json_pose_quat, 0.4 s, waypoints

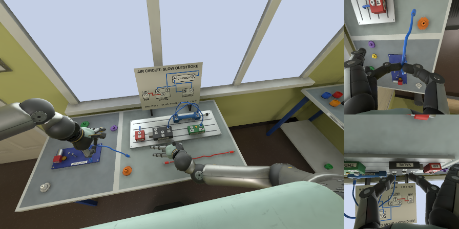R 481 -65 107, 70 13 -71, -17 98 0, 29, tips 0 -25 145, 23 102 130, 0 22 146, -23 102 129. L 477 290 239, 19 -3 -98, -97 14 -19, 1, tips 0 11 129, 23 -82 143, 0 -7 131, -23 -82 143. Base. Camera 129 -12 843, 61 -11 -79, -18 -98 0
{"right": {"position": [0.481, -0.065, 0.107], "rotation": [0.382, -0.080, 0.920, 0.036], "gripper": 0.029, "thumb": [0.000, -0.025, 0.145], "index": [0.023, 0.102, 0.130], "middle": [0.000, 0.022, 0.146], "ring": [-0.023, 0.102, 0.129]}, "left": {"position": [0.477, 0.290, 0.239], "rotation": [0.062, -0.653, 0.751, -0.074], "gripper": 0.001, "thumb": [0.000, 0.011, 0.129], "index": [0.023, -0.082, 0.143], "middle": [0.000, -0.007, 0.131], "ring": [-0.023, -0.082, 0.143]}, "base": [0.000, 0.000, 0.000]}

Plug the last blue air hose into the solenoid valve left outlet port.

{"right": {"position": [0.478, -0.060, 0.107], "rotation": [0.382, -0.066, 0.921, 0.025], "gripper": 0.030, "thumb": [0.000, -0.025, 0.144], "index": [0.023, 0.103, 0.129], "middle": [0.000, 0.023, 0.146]}, "left": {"position": [0.482, 0.287, 0.259], "rotation": [0.075, -0.645, 0.756, -0.085], "thumb": [0.000, 0.008, 0.127], "middle": [0.000, -0.002, 0.127]}}
